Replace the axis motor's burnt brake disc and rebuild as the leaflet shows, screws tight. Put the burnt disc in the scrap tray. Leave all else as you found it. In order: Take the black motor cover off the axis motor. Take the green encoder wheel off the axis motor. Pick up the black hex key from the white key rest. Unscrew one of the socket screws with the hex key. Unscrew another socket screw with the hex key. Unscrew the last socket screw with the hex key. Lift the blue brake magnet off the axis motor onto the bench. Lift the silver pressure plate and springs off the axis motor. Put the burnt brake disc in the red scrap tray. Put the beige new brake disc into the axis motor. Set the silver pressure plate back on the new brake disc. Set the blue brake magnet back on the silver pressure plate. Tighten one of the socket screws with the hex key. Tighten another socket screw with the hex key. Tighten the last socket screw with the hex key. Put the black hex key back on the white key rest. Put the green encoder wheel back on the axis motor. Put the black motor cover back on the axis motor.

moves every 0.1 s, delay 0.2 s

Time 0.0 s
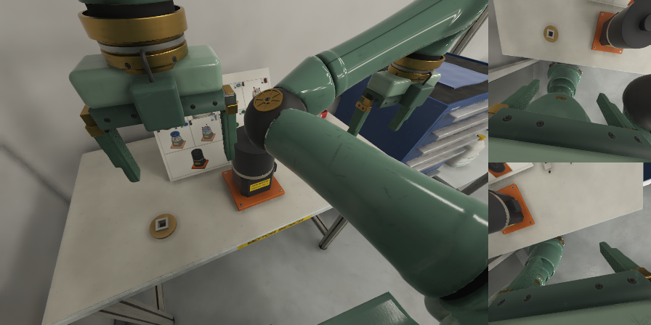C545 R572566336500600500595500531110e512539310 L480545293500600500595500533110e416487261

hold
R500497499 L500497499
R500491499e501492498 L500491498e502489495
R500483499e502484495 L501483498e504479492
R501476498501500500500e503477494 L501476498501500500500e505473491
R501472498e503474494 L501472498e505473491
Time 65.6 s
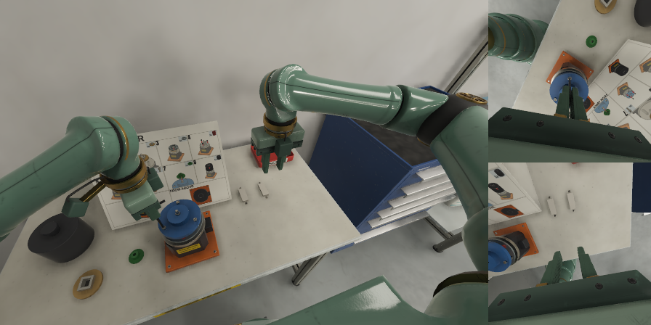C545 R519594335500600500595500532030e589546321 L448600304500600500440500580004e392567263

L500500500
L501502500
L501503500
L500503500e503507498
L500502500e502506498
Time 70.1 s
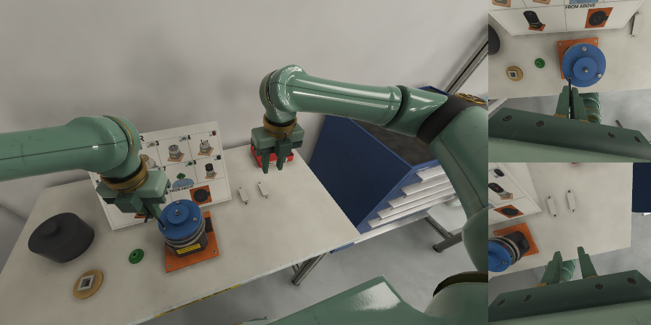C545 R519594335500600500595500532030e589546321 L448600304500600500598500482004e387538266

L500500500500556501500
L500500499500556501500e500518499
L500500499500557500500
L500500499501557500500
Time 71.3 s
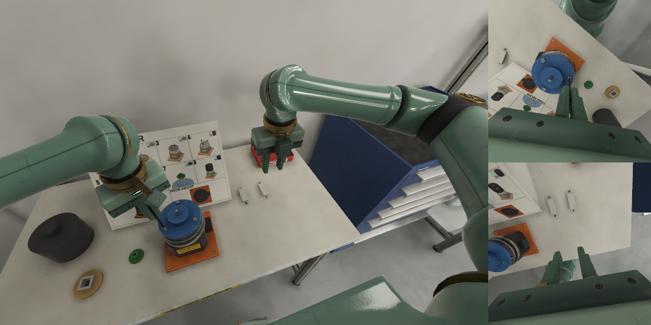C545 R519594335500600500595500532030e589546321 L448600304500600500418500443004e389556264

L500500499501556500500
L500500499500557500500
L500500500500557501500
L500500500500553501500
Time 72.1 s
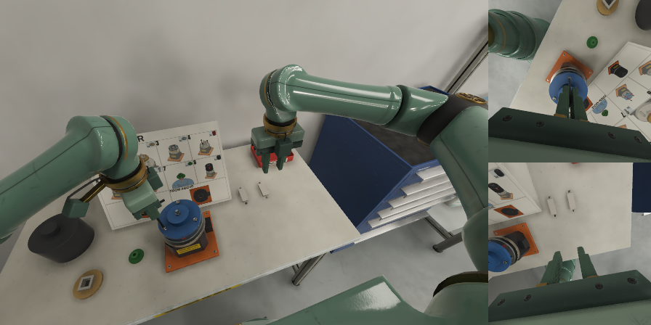C545 R519594335500600500595500532030e589546321 L448600304500600500438500578004e392567263

L500500500
L501501500
L501502499
L501503499
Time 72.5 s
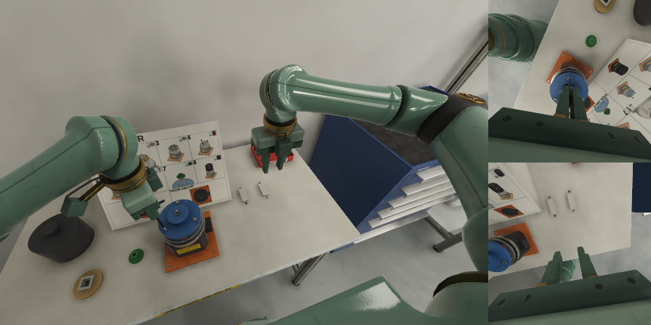C545 R519594335500600500595500532030e589546321 L448600304500600500440500580004e392567263

L500503499
L500502500
L500502500500497500500
L500501500500478500500
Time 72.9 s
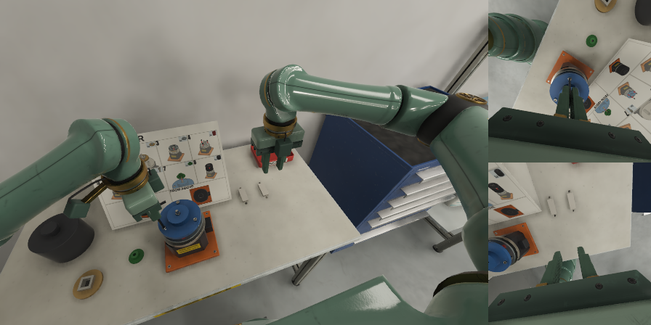C545 R519594335500600500595500532030e589546321 L448602304500600500439500580004e393568263

L500500499500458499500
L500499499500447499500e494485501
L500499499500444499500
L501499499499444500500
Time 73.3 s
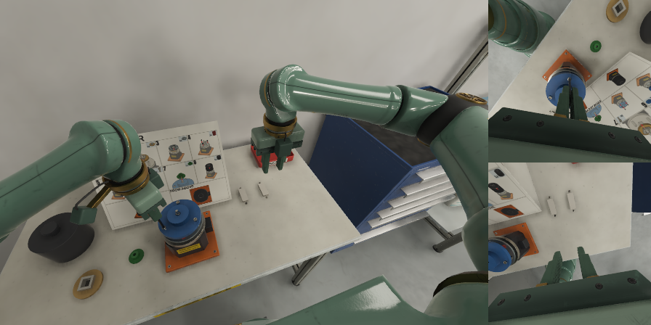C545 R519594335500600500595500532030e589546321 L448602304500600500419500558004e391565263

L501499499499444500500
L501499499499445499500e496485502
L500499499499444499500
L501499499499444499500
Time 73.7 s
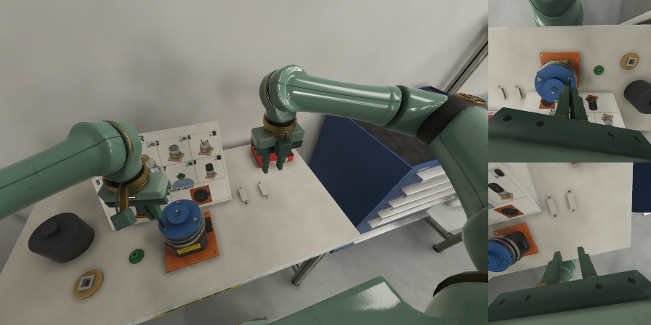C545 R519594335500600500595500532030e589547321 L448602304499600500404500472004e389557264

L501499499499444499500
L501499499500445499500e498487501
L501499499500444499500
L501499499500444499500
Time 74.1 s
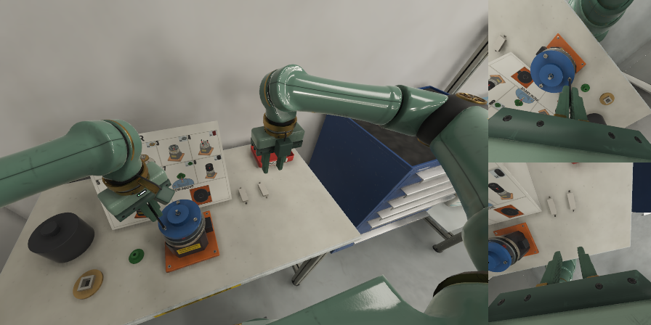C545 R519594335500600500595500532030e589546321 L448602304500600500454500411004e387550265

L501499499499444499500
L501499499499445499500
L501499499499444499500e500488501
L501500499500444499500
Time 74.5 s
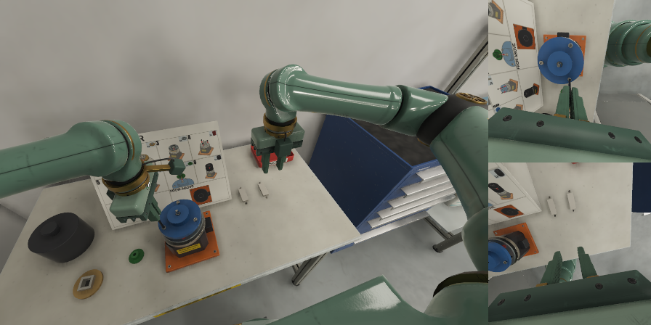C545 R519594335500600500595500532030e589546321 L448602304500600500523501403004e387545265

L501500499500444499500
L500500499499445499500
L500500499499445499500
L500500499499445499500
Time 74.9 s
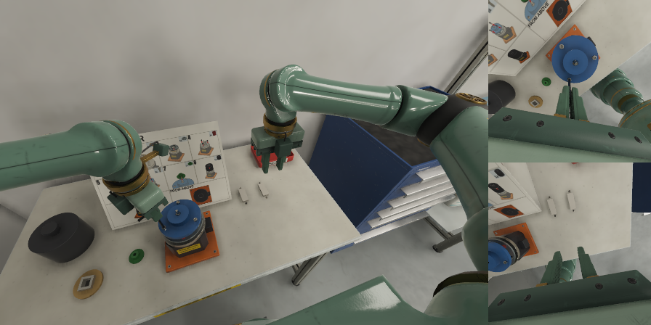C545 R519594335500600500595500532030e589546321 L448602304500600501591501458004e387538266

L501500499499444499500
L501500499499444499500
L501499498499447499500e503487501
L501497499499466499500
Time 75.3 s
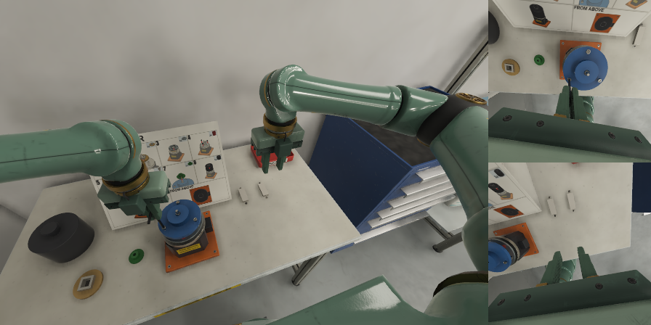C545 R519594335500600500595500532030e589546321 L448602304500600501593500535004e389531267

L501495499
L501493499500504500500
L501495499500524500500
L499498500500541500500
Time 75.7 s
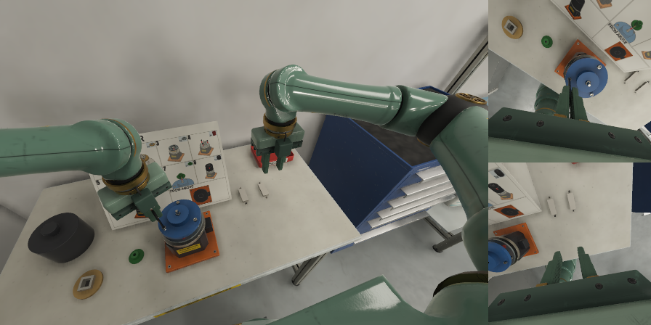C546 R519594335500600500595500532030e589546321 L448601304500600500572500569004e389529266

L499500500500549500500
L499500500501550501500
L500499499501550501500e499517500
L500499499500550501500
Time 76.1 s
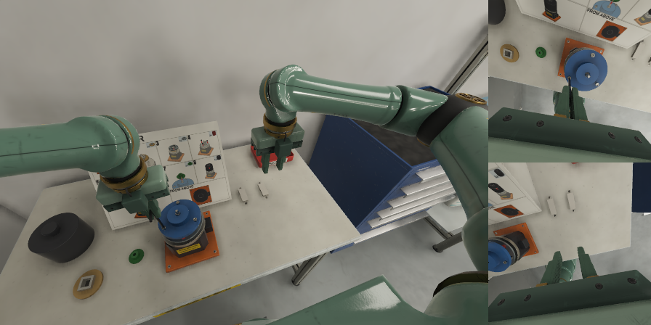C545 R519594335500600500595500532030e589546321 L448600304500600500598500518004e388533266

L500500500500550501500
L500500500500551500500
L500500500500551500500
L500500499501550500500
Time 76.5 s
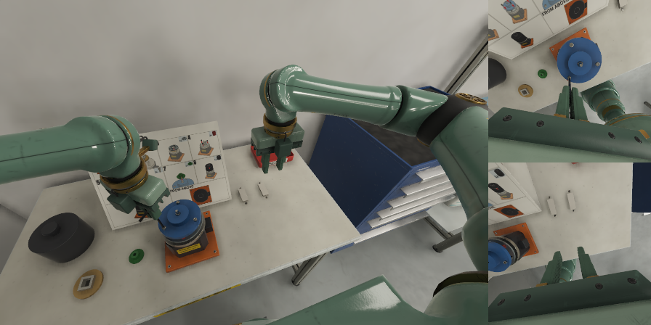C545 R519594335500600500595500532030e589546321 L448600304500600500586500449004e387539266

L500500499501550501500
L500500500501544501500
L500500500500526500500
L500499500500509500500
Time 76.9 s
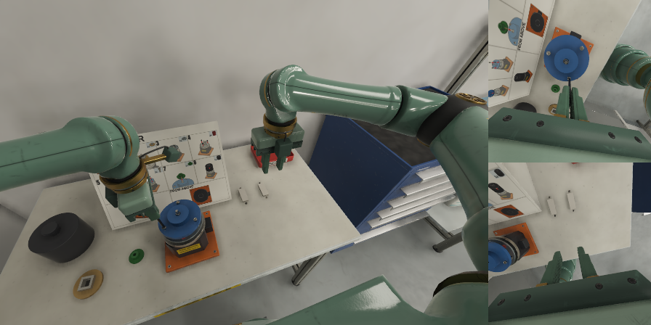C545 R519594335500600500595500532030e589546321 L448600304500600500530500405004e387545265

hold
hold
hold
hold
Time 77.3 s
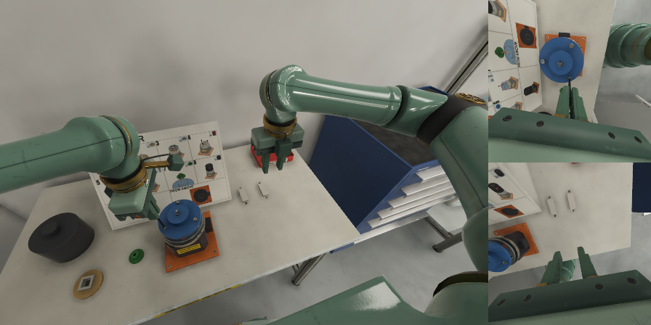C545 R519594335500600500595500532030e589546321 L448600304500600500516500401004e387545265

L500501499
L499502499
L499503499
L500503500e499505499
L500502500e501507500
L500502499e501505500
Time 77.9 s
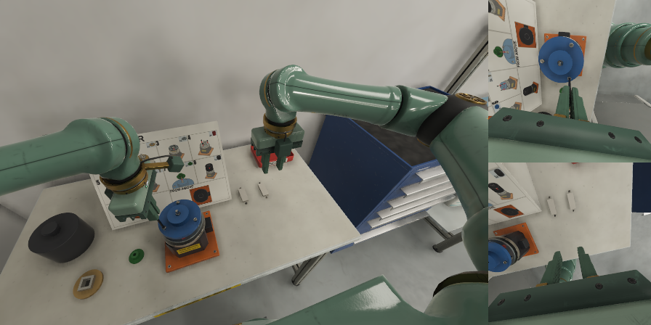C545 R519594335500600500595500532030e589547321 L447601304500600500516500401004e387546265

L500501499500485500500
L500500499500464500500
L500499500499451499500
L500499500499448499500
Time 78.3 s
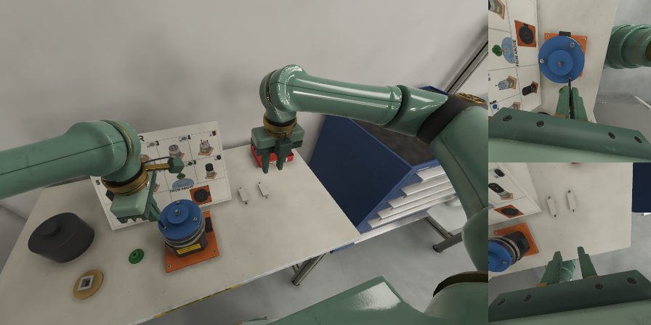C545 R519594335500600500595500532030e589546321 L447602304500600500530501405004e387545265

L501499500500447500500
L501499499500447500500
L501500500500447500500e502488502
L500500500500447499500
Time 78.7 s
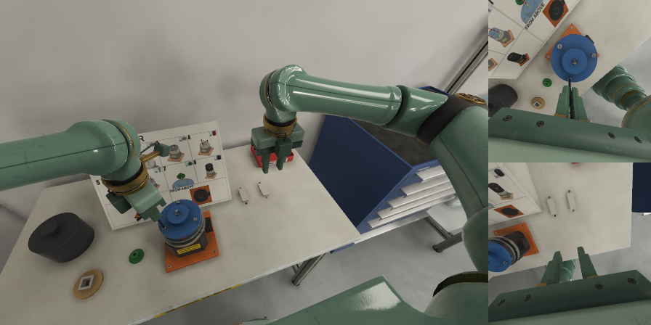C545 R519594335500600500595500532030e589546321 L447602304500600500582500443004e387540266

L500500500500447499500
L500500500500448499500
L500500500500462500500
L500500499500483500500
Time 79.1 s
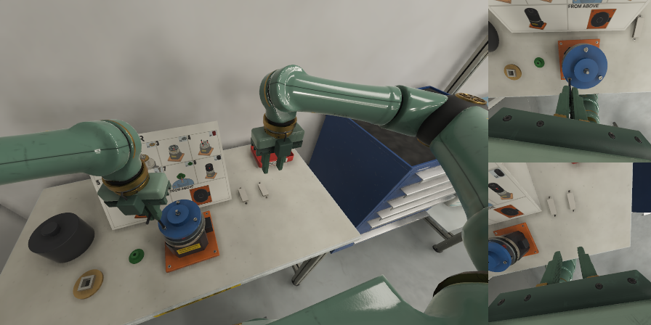C545 R519594335500600500595500532030e589547321 L448602304500600500597500526004e388533266

hold
hold
L500496500
L500493500500504500500
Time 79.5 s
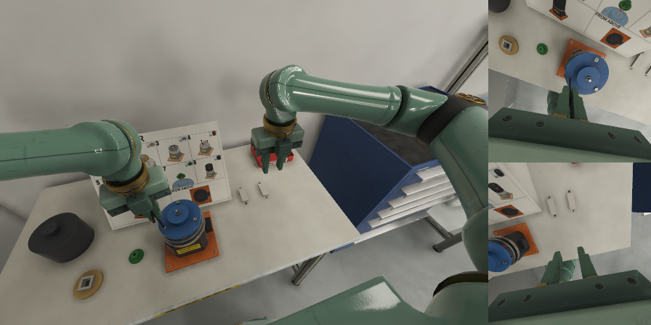C545 R519594335500600500595500532030e589546321 L448602304500600500588500548004e388532266

L500490500500524500500
L500490499500546500500
L500491500500558501500e497514499
L500492501500560501500
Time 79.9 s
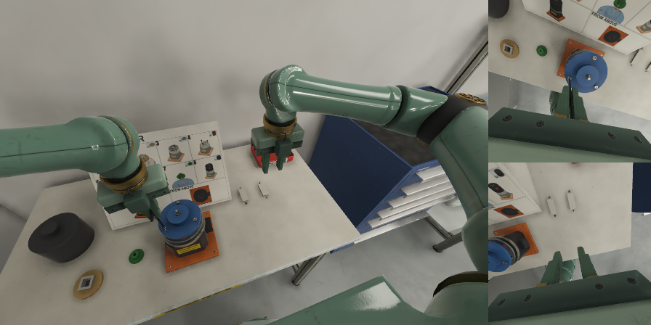C545 R519594335500600500595500532030e589546321 L447599304500600500596500528004e387532266

L501495506500560501500
L502497511500560501500
L503499516501561501500
L504500519501561500500
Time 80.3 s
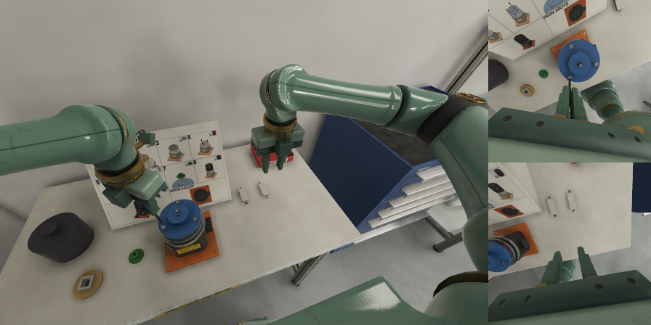C545 R519594335500600500595500532030e589546321 L448596306500600500584500445004e388538267

L504500521501560500500e512522509
L504500522501560501500e515523510
L504500522501560501500
L504500520501560500500
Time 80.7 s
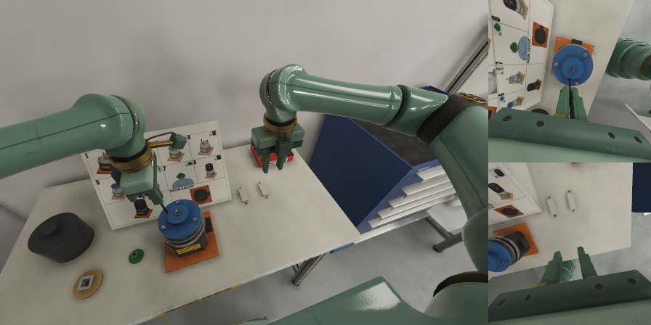C545 R519594335500600501595500532030e589546321 L449596314500600499511499401004e393547271

L504499517501560500500
L503500514501560500500e514520506
L502502509502560501500e513523503
L501506504501560501500e510525499
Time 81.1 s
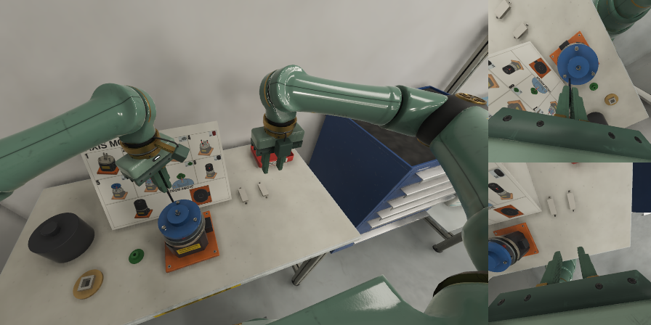C545 R519594335500600500595500532030e589547321 L451596322500600499432500427004e399555274

L500507501501560500500
L501508500501561500500
L500507500501560500500e506517497
L501507499501556501500e504511498
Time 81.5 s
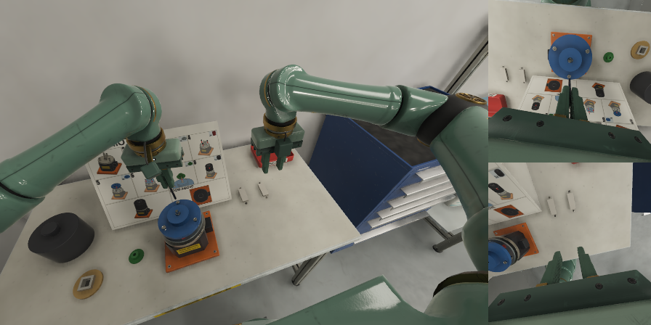C545 R519594335500600500595500532030e589546321 L451599324500600500400500505004e403564273

L500504499501536501500e502505499
L500501499500514500500
hold
L500500500500500500500
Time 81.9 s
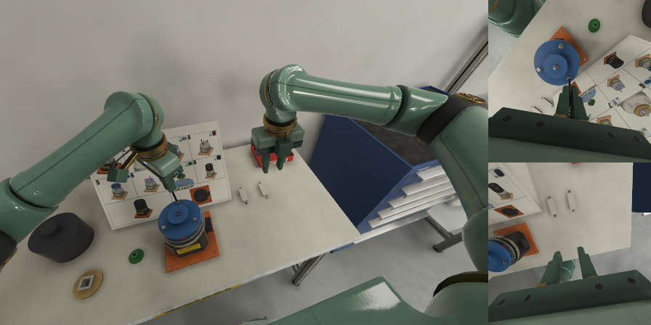C545 R519594335500600500595500532030e589546321 L451601324500600500423500564004e404567273

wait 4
L500499499
hold
hold
hold
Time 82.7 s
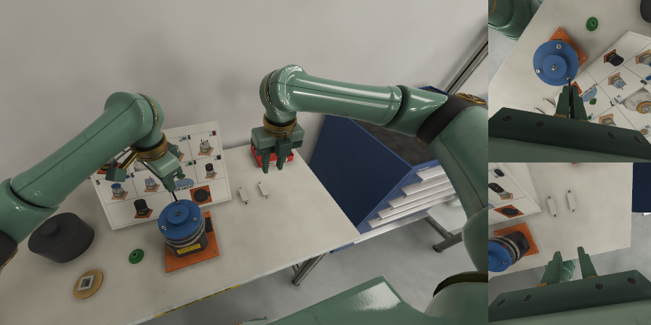C545 R519594335500600500595500532030e589546321 L451601324500600500423500564004e405567273

L501500499
L502501499
L502502499
L501503500
L500503500
L500502500
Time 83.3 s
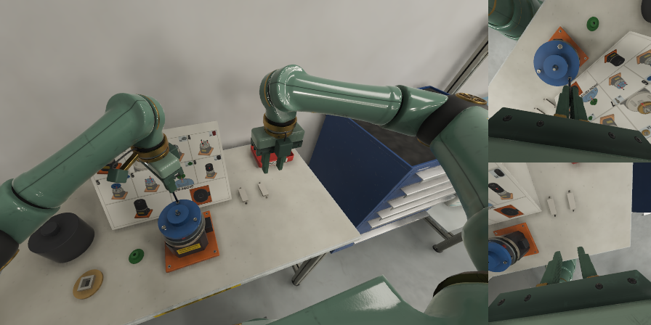C545 R519594335500600500595500532030e589546321 L452602324500600500423500564004e405568273

L500501499500488500500
L500500499500467500500
L500500499500450499500
L500500499499444499500e493486502
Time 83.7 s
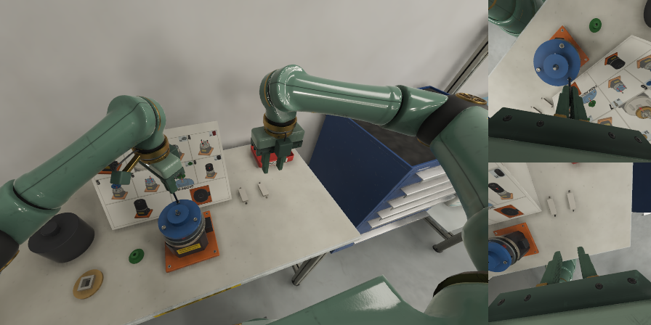C545 R519594335500600500595500532030e589546321 L451603324500600500416500555004e405568273

L500500499499444500500
L500500499499444500500
L501499499499444499500
L501499499499444499500
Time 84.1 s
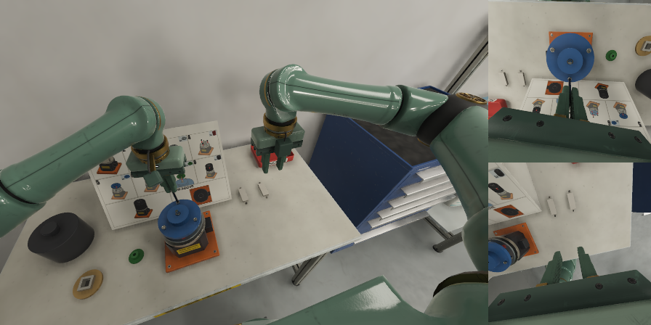C546 R519594335500600500595500532030e589546321 L451603323500600500402500478004e402562273

L501499499499444499500e497487501
L501499499499444500500
L501499498499443500500
L501499499500443499500
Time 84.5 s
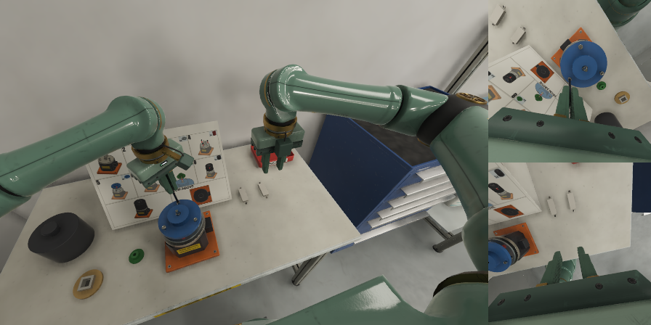C545 R519594335500600500595500532030e589546321 L451603324500600500457500410004e400554274

L501499499500443499500
L501499499499444499500
L501499499499444499500e499488501
L501499499499444499500
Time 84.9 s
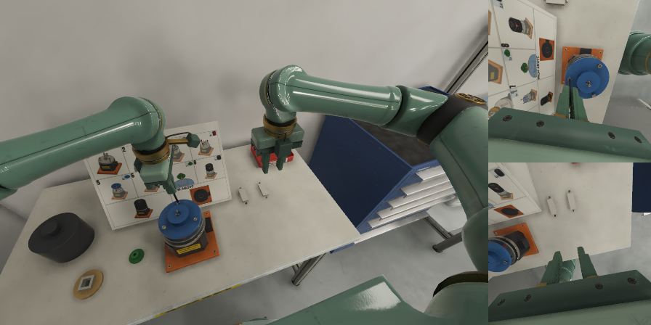C545 R519594335500600500595500532030e589547321 L451603324500600500537500407004e399547275

L501499499499444499500
L501499499499444500500
L501499499499444500500
L501499499500444499500
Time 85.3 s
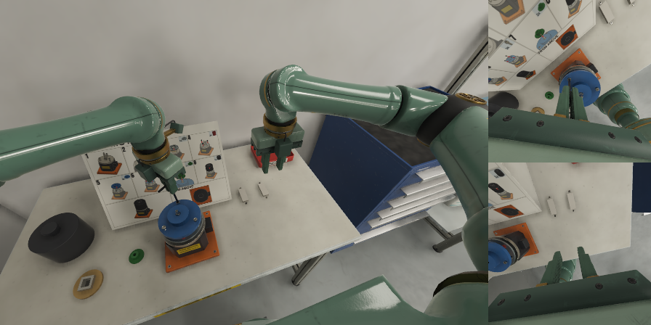C545 R519594335500600500595500532030e589546321 L452603324500600500593500463004e399541275

L500499498500444499500
L501499498499444499500
L501499499499443499500
L501499499499443499500
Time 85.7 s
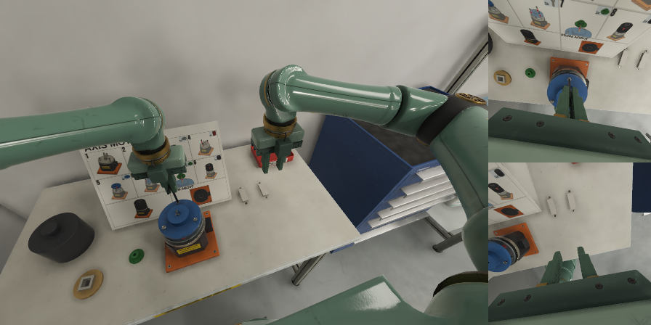C545 R519594335500600500595500532030e589546321 L451603324500600501591500541004e399535276

L500499499499444499500e502489500
L500499499499444500500
L500498499500455500500
L501496499500477500500
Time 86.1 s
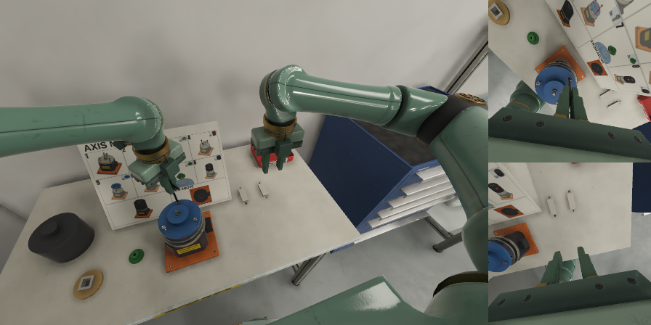C545 R519594335500600500595500532030e589547321 L451603324500600500532500595004e401529276

L500493498500494500500
L500494499500516500500
L500496500500539500500
L500499500500553500500
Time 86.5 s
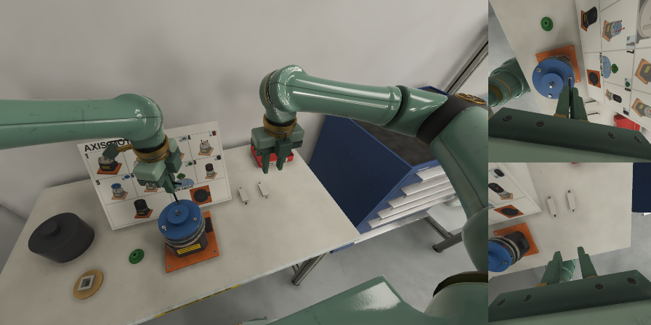C545 R519594335500600500595500532030e589547321 L451601324500600500520500598004e401527276

L500499500500556500500
L500500499500556501500
L500500499501557501500
L500500499501557500500
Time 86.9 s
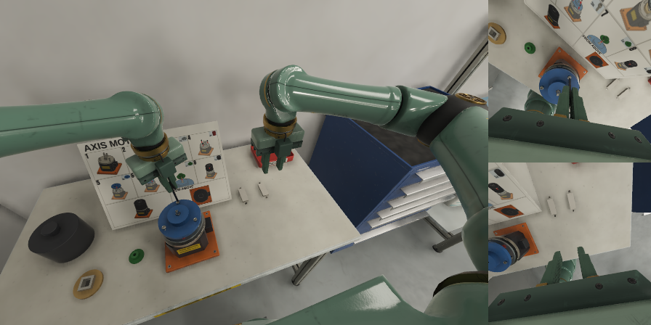C545 R519594335500600500595500532030e589547321 L452601324500600500583500555004e400533276

L499500500500557500500
L499500500500557501500
L500500500500557501500
L501499499501557500500
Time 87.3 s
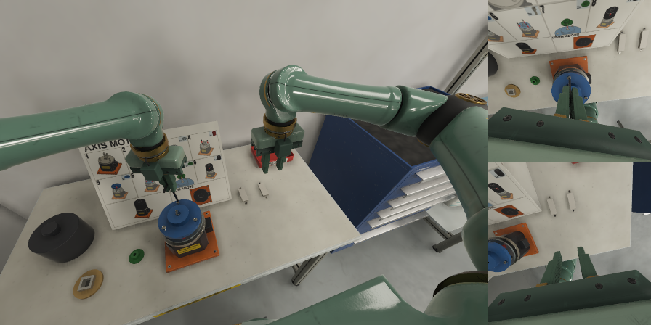C545 R519594335500600500595500532030e589547321 L451601324500600500597500477004e399539275

L500499499501557500500e500519499
L500500499500556501500
L500500500500556501500
L500499500501557500500
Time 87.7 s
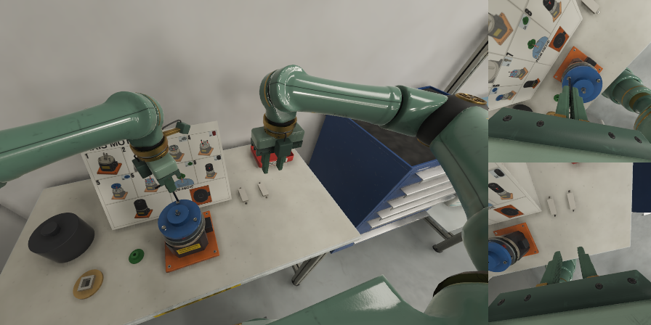C545 R519594335500600500595500532030e589546321 L451601323500600500558500419004e398545275

L500500500501557500500
L499500499501557501500
L500500500500557501500e504517499
L500499500500557501500
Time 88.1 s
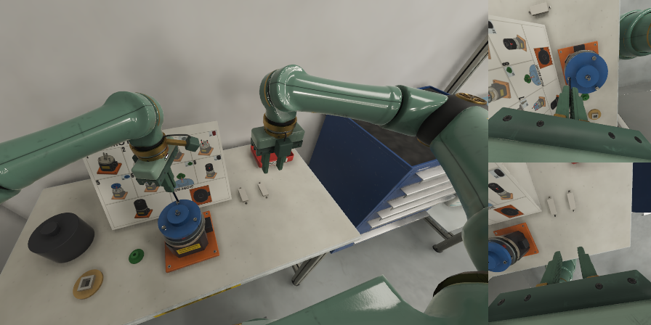C545 R519594335500600500595500532030e589546321 L451601323500600500480500402004e399551274

L500500500500557500500
L500499499501557500500
L500500499501557500500e506518498
L500500500501556500500
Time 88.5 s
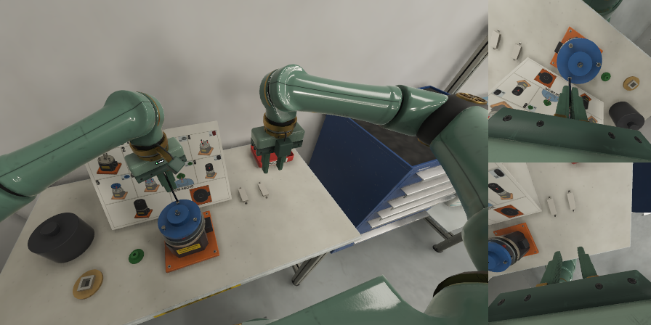C545 R519594335500600500595500532030e589546321 L451601323500600499415500448004e401557274

L500500500501557501500
L500500500501557501500
L500500499500555501500
L500500499500540500500e503505499
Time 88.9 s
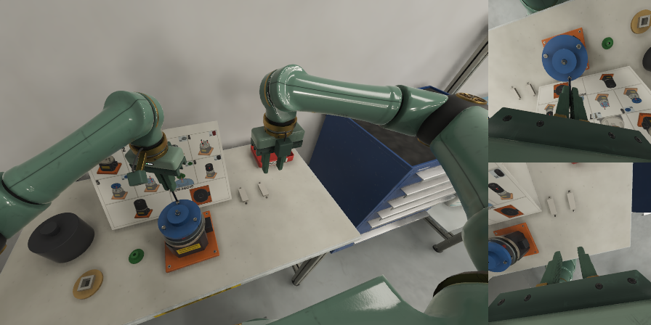C545 R519594335500600500595500532030e589546321 L451601323500600500407500537004e404565273

L500499500500518500500
L500499500
hold
hold
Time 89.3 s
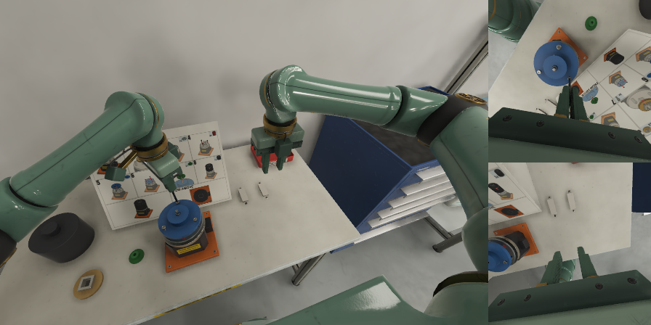C545 R519595335500600500595500532030e589547321 L451601324500600500426500567004e405567273

L500500500
L501502500
L501503500
L501503500
L500502500
L500502499
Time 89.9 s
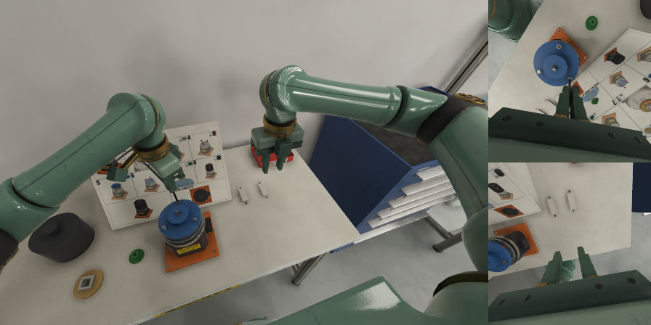C545 R519595335500600500595500532030e589547321 L452602324500600500426500567004e405567273

L500501499500484500500
L500501499500462500500
L500500500500448499500e493488501
L500499499500444499500
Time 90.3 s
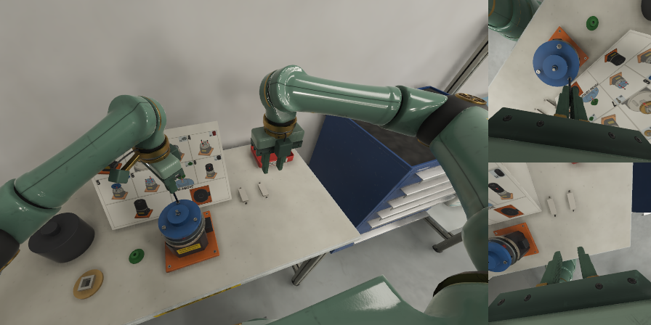C545 R519595335500600500595500532030e589547321 L452603324500600500416500554004e404566273

L500499499500443500500
L500499499499443500500
L501499499499443499500e495486502
L501499498499443499500
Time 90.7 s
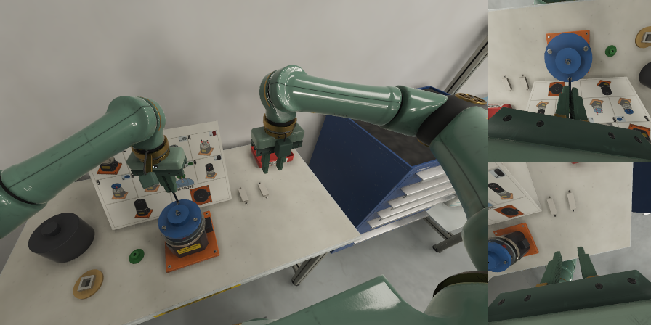C545 R519594335500600500595500532030e589547321 L451603324500600501403500477004e401559274

L501499498500443499500
L501499499499444499500
L501499499499444499500
L502499499499443499500
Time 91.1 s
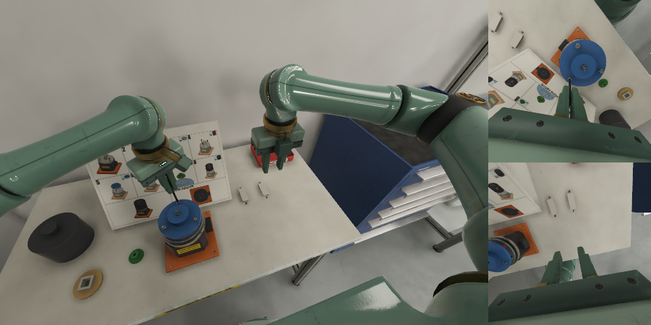C545 R519594335500600500595500532030e589546321 L451603323500600501450500413004e399553274

L501499499500443499500e499488501
L501499499500443499500
L501499499500443499500
L501499499499444499500
